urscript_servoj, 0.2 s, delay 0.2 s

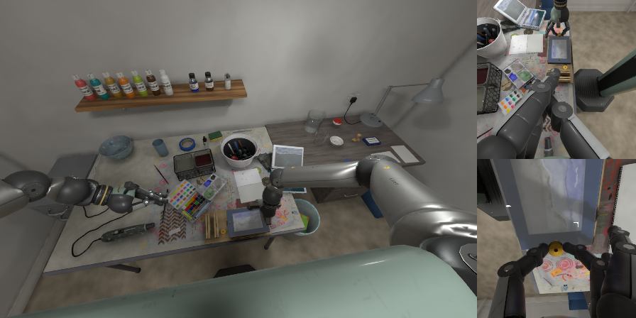R joints 57 37 -104 93 -55 -27 141, 401 -186 56, 0 0 -100, 100 -1 0, 19, tips 0 -20 145, 23 81 144, 0 17 146, -23 80 144. L joints 70 80 -93 115 -43 27 123, 412 235 324, 1 -74 -68, -100 4 -6, 0, tips 0 -22 143, 23 -3 154, 0 -32 158, -23 -10 156. Torso joints 908. Base. Head -9 52. Camera 129 -10 888, 61 -9 -78, -15 -99 0
servoj([0.9920, 0.6416, -1.8152, 1.6168, -0.9664, -0.4789, 2.4606]) # right
rq_move(216) # right
set_thumb([0.000, -0.020, 0.145]) # right
set_index([0.023, 0.081, 0.144]) # right
set_middle([0.000, 0.017, 0.146]) # right
set_ring([-0.023, 0.080, 0.144]) # right
servoj([1.2223, 1.3951, -1.6283, 2.0027, -0.7508, 0.4643, 2.1400]) # left
rq_move(255) # left
set_thumb([0.000, -0.022, 0.143]) # left
set_index([0.023, -0.003, 0.154]) # left
set_middle([0.000, -0.032, 0.158]) # left
set_ring([-0.023, -0.010, 0.156]) # left
set_torso([0.908])
set_base([0.000, 0.000, 0.0000])
set_head([-0.1507, 0.8991])

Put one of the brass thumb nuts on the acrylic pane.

servoj([0.9841, 0.6369, -1.8172, 1.6023, -0.9547, -0.4785, 2.4488]) # right
rq_move(246) # right
set_thumb([0.000, -0.015, 0.143]) # right
set_middle([0.000, 0.010, 0.144]) # right
set_thumb([0.000, -0.037, 0.132]) # left
set_index([0.023, -0.009, 0.156]) # left
set_middle([0.000, -0.015, 0.156]) # left
set_ring([-0.023, -0.009, 0.156]) # left
set_base([0.000, 0.000, 0.0004])
set_head([-0.1530, 0.8986])
